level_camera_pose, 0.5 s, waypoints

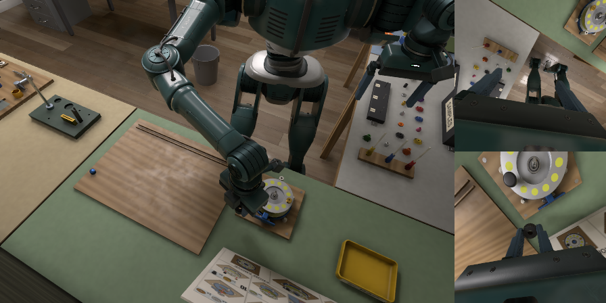R 46 596 255, 0 100 0, 67 0 -74, 26. L 390 405 456, 0 100 0, -98 0 19, 110. Base. Camera 681, 2 81 58, 100 -2 0
R512649314500600500567500426026 L597601364500600500402500519110 B500500500

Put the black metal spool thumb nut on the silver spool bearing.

R535645325500600500600500494015 L598601364
